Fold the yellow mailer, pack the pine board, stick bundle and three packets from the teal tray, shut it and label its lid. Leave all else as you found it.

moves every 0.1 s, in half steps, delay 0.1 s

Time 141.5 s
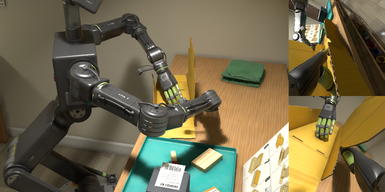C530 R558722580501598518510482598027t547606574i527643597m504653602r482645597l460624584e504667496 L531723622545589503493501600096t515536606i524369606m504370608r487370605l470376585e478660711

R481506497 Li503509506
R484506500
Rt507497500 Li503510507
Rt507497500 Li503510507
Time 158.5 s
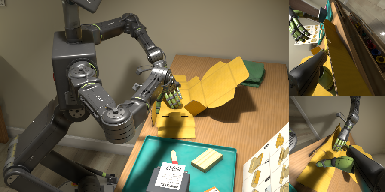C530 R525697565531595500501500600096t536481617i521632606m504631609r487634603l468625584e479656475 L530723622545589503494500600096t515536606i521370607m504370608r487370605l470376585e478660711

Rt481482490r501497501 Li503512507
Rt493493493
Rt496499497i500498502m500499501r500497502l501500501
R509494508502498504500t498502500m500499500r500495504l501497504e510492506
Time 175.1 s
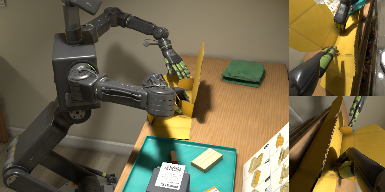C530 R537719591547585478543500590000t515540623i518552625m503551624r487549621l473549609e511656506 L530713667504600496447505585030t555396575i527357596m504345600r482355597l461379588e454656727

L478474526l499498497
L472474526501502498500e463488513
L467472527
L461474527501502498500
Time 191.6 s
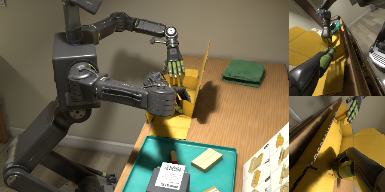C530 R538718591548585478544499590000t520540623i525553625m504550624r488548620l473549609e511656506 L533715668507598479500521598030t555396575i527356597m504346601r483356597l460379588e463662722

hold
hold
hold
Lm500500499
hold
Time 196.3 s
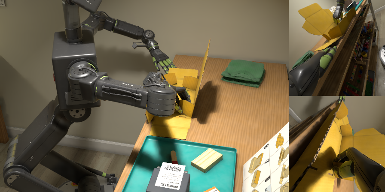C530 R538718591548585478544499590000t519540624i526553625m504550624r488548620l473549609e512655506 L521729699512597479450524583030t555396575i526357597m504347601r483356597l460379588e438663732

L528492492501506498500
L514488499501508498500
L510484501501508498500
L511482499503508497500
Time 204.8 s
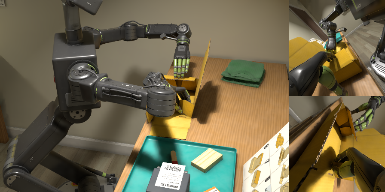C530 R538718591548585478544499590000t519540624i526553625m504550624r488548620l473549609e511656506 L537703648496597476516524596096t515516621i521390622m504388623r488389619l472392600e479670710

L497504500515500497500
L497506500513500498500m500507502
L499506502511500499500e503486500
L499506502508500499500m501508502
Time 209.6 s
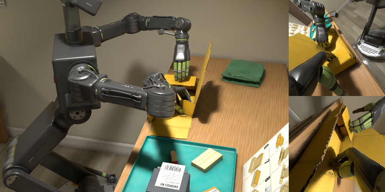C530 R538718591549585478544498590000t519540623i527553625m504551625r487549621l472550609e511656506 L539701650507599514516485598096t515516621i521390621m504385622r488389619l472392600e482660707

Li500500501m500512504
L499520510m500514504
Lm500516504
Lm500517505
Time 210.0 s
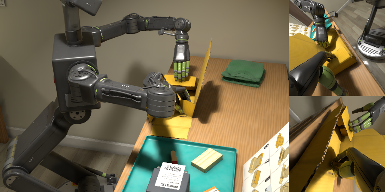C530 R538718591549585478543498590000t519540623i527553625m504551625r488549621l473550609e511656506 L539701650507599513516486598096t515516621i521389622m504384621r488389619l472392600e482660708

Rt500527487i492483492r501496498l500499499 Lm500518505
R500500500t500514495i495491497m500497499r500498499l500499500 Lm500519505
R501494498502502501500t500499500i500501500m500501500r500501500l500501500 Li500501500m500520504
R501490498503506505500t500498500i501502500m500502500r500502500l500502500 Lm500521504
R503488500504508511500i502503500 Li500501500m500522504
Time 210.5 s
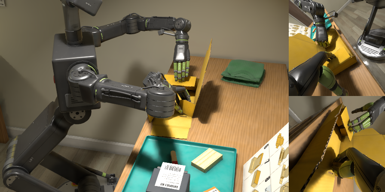C530 R538717591545586478546498589002t519537624i527554625m504553625r488552622l473552609e511656506 L539703651506599514516485598096t515516620i521391622m503397625r488389619l472392600e482661708

R501490498503510515500i501501500
R500490494501512517500t499501499i500502500m500503500r500503500l500503500 Lm501507501
R495490493501510517500t498495499i498508499m500510500r500508500l500511500 Li500499500m501503501
R494494495503510515500t497494499i496508500r500509499l499514499 Lm501501501
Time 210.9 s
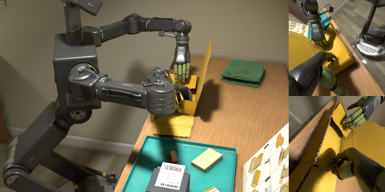C530 R538716590534591476551503586008t518533624i527557625m504556625r488556622l474557610e511653506 L539703651507598516516483597096t515516620i521391622m503401626r488389619l472392600e482661708

R494496498501508511500t496493499i495506500r500508499l498513499 Lm501498500
R497498500500504506500t498497500r500506500l499505500 Lm501495499
R499498502t499501501i497500500r500502500l499499500 Lm501494499
Rt500501501i498499500l500499500 Lm501493499
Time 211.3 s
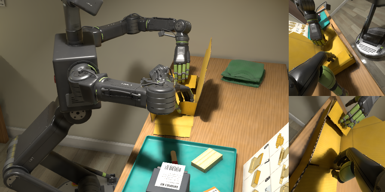C530 R537715590528593476554506584020t515528624i522563625m504563625r488565621l473568609e511653506 L539704652506598517516482597096t515516620i521390622m504397625r488389619l472392600e482660708

Rt500505500i499495500m500496500r500496500l500495500 Lm500494499
Rt500506500r500496500 Lm500495499
Ri500495500m500496500r500496500l500496500 Lm500496499
Rt500504500i500495500m500496500r500496500l500495500
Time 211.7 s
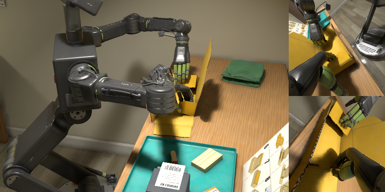C530 R537715590528593476554506584010t515533624i521558625m504559625r488560621l473563609e511653506 L539704652506598517516482597096t515516620i521390622m505389623r488389619l472392600e482660708

Rt500504500i500495500m500496500r500496500 Lm500498499
Rt500505500i500494500m500496500r500496500l500496500
Rt500499500i500495500m500496500r500501500l499500500 Lm499500500
Rt500499500m500496501r500501500l500501500
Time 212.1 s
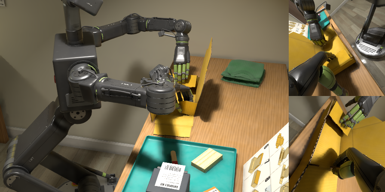C530 R537715590528593476554506584004t515535625i521552626m504555625r487558622l472560609e511653506 L539704652506598517516482597096t515516620i521390622m505388623r488389619l472392600e482660708

Rt500504499i500498499m499500500r500499500l500499500 Lm499501500
Rt502518494i499493496m500498498r500498499l500499500
Rt503530488i499488494m500496496r500497499 Lm499502500
Rt504533484i499485492m501492495r501495498l500498499
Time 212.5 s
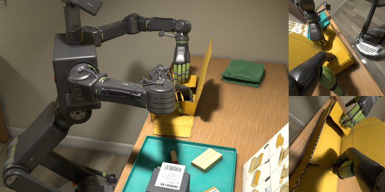C530 R537715590528593476554506584000t515539624i521550625m504555625r487558621l472560609e511653506 L539704652506598517516482597096t515516620i521390622m503388622r488389619l472392600e482660708

Rt504530486i498484493l501497499 Li500501500m500502501
Ri498483492m501491496 Lm500502501
Lm501503501
R498498499500502497500l500499500
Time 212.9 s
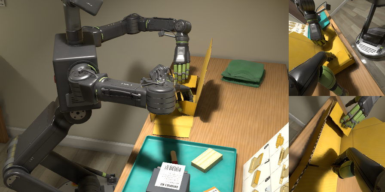C530 R537715590528593476554506584000t515539624i522550625m505554625r488557621l473559609e511653506 L539703652506598517516482597096t515516620i521390622m503388623r488389619l472392600e482660708

R496500499498502490500
R492504501496502486500 Lm501503501
R490506499496502486500 Lm501503501
R492506501497502485500
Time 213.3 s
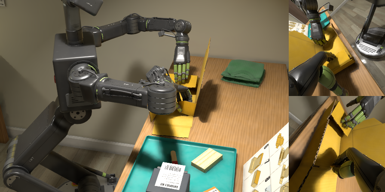C530 R536716590536589473555502583000t515539624i522550625m505554625r488557621l472559609e512654508 L539704652506598517516482597096t515516620i521391622m504390623r488389619l472392600e482660708

R494508500497502485500e508506515
R496508502497502485500
R497508500498502487500i497483491r500497499l501498500
R498510499498500493500
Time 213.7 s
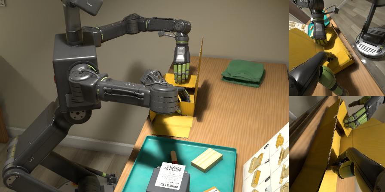C530 R536718591545585472556498583000t515539624i521550625m505554625r488557621l473558609e514656511 L539703652506598517516482597096t515516620i521391622m504390623r488389619l472392600e482661708

R498512499498500496500
R498512499
hold
hold
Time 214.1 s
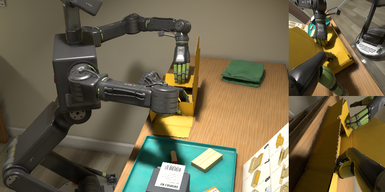C530 R536719591546584471556497583000t514539624i521550625m505553625r488556621l473557609e514657512 L539703652507598517516482597096t515516620i521391622m504390623r488389619l472392600e482661708

R500512494 L500504500506500502500
R498514496 L499508502509498505500
L499510502512498505500
L500512503510498504500e507490492
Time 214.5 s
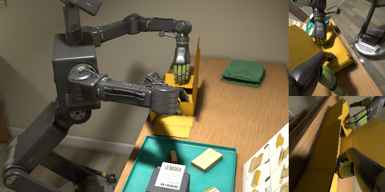C530 R536719591547584471556497583000t514539624i520550625m505553624r488556621l473557609e514657512 L539705652504598522515478596096t515516620i521391622m504390623r488389619l472392600e483660706

hold
L499504502504500501500
Rt506529486
hold
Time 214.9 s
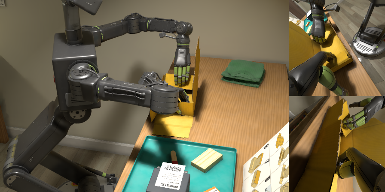C530 R536719591547584471556497583000t514539624i520550625m505553624r488556621l473557609e514657512 L539706652503597524515476596096t515516620i521391622m504390623r488389619l472392600e484659705

hold
L500504503506500500500
L499506504508500499500
Rt507528486l499498499 L499508504511500499500
L500508506511500499500
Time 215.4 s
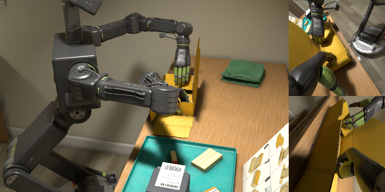C530 R536719591547584472556497583000t514539624i520550625m505553624r488556621l473557609e514657512 L539706653503596528515472595096t515516620i521390622m504390623r488389619l472392600e484658705

L500506503
Lm500501501
L499502502
hold
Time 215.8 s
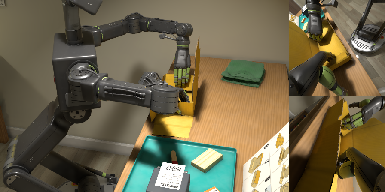C530 R536719591547584472556497583000t514539623i520550625m505553624r488556621l472557609e514657512 L539707654504595531515469594096t515516620i521391622m504389623r488389619l472392600e485658704

hold
L500502503506500500500
L500504506510500498500
L500504506510500498500
L500504506510500498500
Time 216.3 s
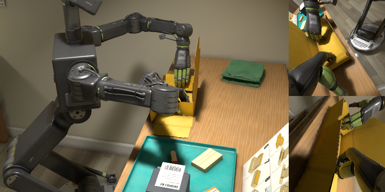C530 R536719591547584472556497583000t514539623i520550625m505553624r488556621l472557609e514657512 L539708655505593535514464592096t515516620i521390622m504389623r488389619l472392600e485658704

Lm500502500
Li500499500
hold
hold
L500502506504500501500i500501500
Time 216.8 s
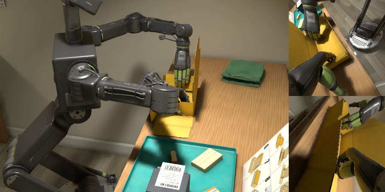C530 R536719591547584472556497583000t514539623i520550625m505553624r488556621l472557609e514657512 L539708655505593537514463592096t515516620i521389622m504389623r488389619l472392600e485657704

L501502508506500500500
L501502508506500500500
L501502508506500500500m500503501
Rt508528487i499482491l501499500 L500500506
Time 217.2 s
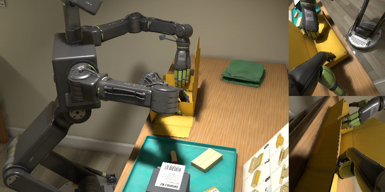C530 R536719591547584472556497583000t514539623i520550625m505553624r488556621l472557609e514657512 L539708657505591540514460590096t515516620i521390621m504389623r488389619l472392600e485657704

Li500501501
hold
Li500502501
Lm501504502
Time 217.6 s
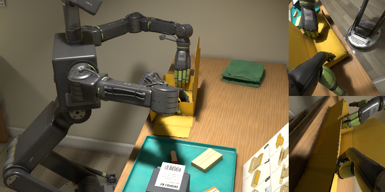C530 R536719591547584472556497583000t515539624i520550625m505553624r488556621l473557609e514657512 L539708657505591540515459590096t515516620i521389622m504389623r488389619l472392600e485657704

L502500504503500500500
L502502507
L501502508503500500500m500505501
L501502511
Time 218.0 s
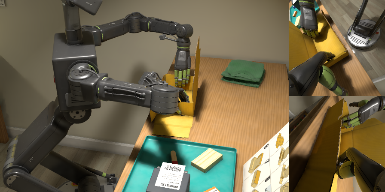C530 R536719591547584472556497583000t515539624i520550625m505553624r488556621l473557609e514657512 L540708657505591541515459590096t515516620i521390622m505389623r488389619l472392600e485657703

L501502508503500500500
Li500503501
L499500504
L499500504503498500500m500506501
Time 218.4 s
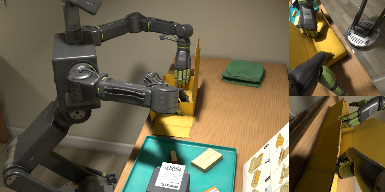C530 R536719591547584472556497583000t515539624i520550625m505553624r488556621l473557609e514657512 L540709658506591541515458590096t515516620i521390622m504389623r488389619l472392600e485657704

hold
L500500506i500503501
hold
L500502506503500500500m499506502
L500502506506500500500r499501500
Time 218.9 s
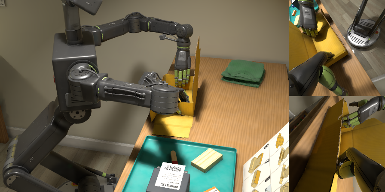C530 R536719591547584472556497583000t515539624i520550625m505553624r488556621l473557609e514657512 L540709658505591542515458590096t515516620i521390622m504389623r488389619l472392600e485657704

L499504507507500498500i500504501m499507502
L501506508507500498500
L501508508508498499500
L501508508
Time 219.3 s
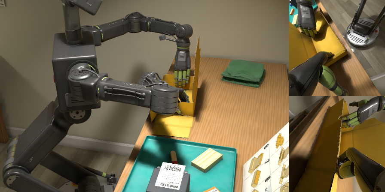C530 R536719591547584472556497583000t515539624i520550625m505553624r488556621l473557609e514657512 L540709658506589545514455588096t515516620i521390622m504389623r487389619l472392600e486657703

Rt509528487l499498500
hold
Lm500507501r501501501
Rr500499500l500497499
Li499503502
L501506508506500500500
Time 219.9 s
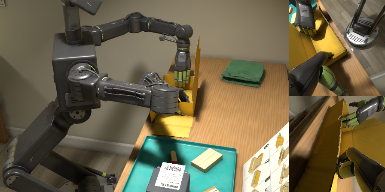C530 R536719591547584472556497583000t515539624i520550625m505553624r488556621l472556609e514657512 L540709658506589545514454588096t515516620i521390622m504389623r488389620l472392600e486657703

L499508507m500507502
L499510507506498500500r500501500
L499512507506498500500m501506502
L500510506i500503501
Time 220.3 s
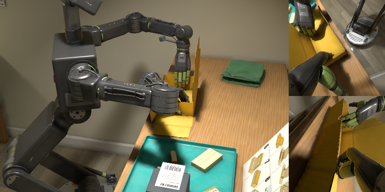C530 R536719591547584472556497583000t515539624i520550625m505553624r488556621l472556609e514657512 L540710658507588546514453587096t515516620i520390622m504390623r488389620l472392600e486657703

L500510506
Lm500506502
hold
Li501503500
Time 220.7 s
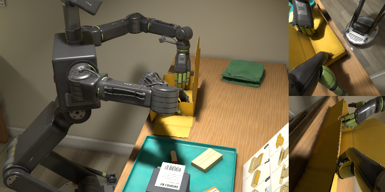C530 R536719591547584472556497583000t515539624i520550625m505553624r488556621l472556609e514657512 L540711658507588547514453587096t515516620i521391622m504390623r488390620l472392600e486657703

L499504507m500506502
Lt500497502i500502501m500503501r500505502l500504503
L497504503502500501500t500496502i500498499m499500500
Rt509527488r500498499l501497499 L497504500499500502500t500491504i500497499r500499500l500505503
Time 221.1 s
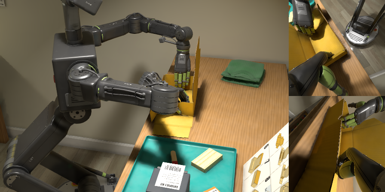C530 R536719591547584472556497583000t515539624i520550625m505553624r488556621l472556609e514657512 L540711658506588546515453587096t515514622i521390622m504389623r487391620l472396602e486658703

L498504496496498502500t500498500i500501500m500501500r500501500l500502501
L498502493494498500500t500496501i500504502m500503501
L498498493493500499500t500497500i500505502m500504501
L497498492492500501500r499500500
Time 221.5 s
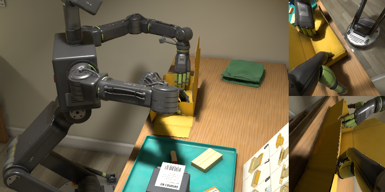C530 R536719591547584471556497583000t515538624i520550625m505553624r488556621l472556609e514657512 L540712657506590542514457589096t515509623i521392623m504391623r488391620l472397603e485659703

L498498490493500502500r500499500
L498498490493500502500t500497501i500505502m500507502l500503502
Lt500495502i500507503m500507502l500504503
Lt500495502r500501500
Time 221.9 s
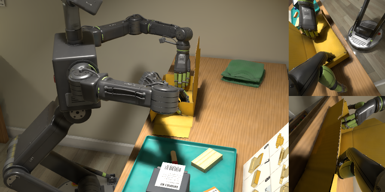C530 R536719591547584471556497583000t515538624i520550625m505553624r488556621l472556609e514657512 L539712655505592538515462591095t515505624i521396624m504395625r488390620l472399604e485660704

Lt500493501i500507502m500507500l501505502
Lm500506500
Lt500497500r500499500
Lt500498500i500504500m500504500l500501501
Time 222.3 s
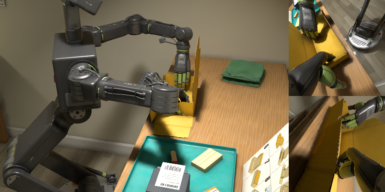C530 R536719591547584471556497583000t515538624i520549625m505553624r488556621l472556609e514657512 L539712655505592538515462591083t515498626i521401626m504400625r487391620l473404606e485660704

Ll500501501
Lr500501500
Lt500498500i500504501m500504501l500502501
hold
